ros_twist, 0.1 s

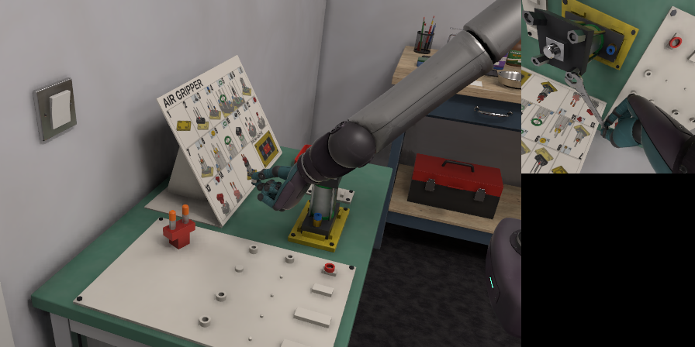R 610 62 133, 95 -29 -13, -11 6 -99, 0, tips 15 41 124, 16 53 125, 6 45 63, -10 43 56, -22 42 51. Base. Camera 345 881 588, 27 -85 -46, -94 -33 6

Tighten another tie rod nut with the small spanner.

twist: {linear: {x: -0.006, y: -0.005, z: 0.031}, angular: {x: 0.00, y: 0.00, z: 0.00}}
gripper: {position: 0.000}
thumb: {thumb_x: 0.000, thumb_y: 0.000, thumb_z: 0.000}
index: {index_x: 0.000, index_y: 0.000, index_z: 0.000}
middle: {middle_x: 0.000, middle_y: 0.000, middle_z: 0.000}
ring: {ring_x: 0.000, ring_y: 0.000, ring_z: 0.000}
little: {little_x: 0.000, little_y: 0.000, little_z: 0.000}
cmd_vel: {linear: {x: 0.000, y: 0.000}, angular: {z: 0.00}}
